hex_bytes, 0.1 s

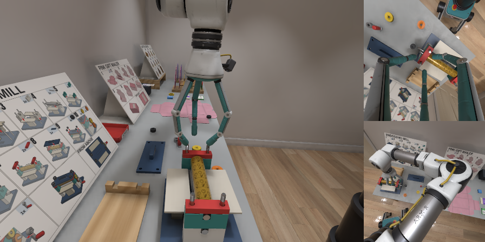R 46 208 402, -1 100 0, 10 0 -100, 50, tips 0 -32 199, 27 16 199, -27 16 199. Base. Camera 364, 2 38 92, 100 -5 0

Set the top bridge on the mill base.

7A97237E27FB7F9626B6C800800800800800800800800800800800800
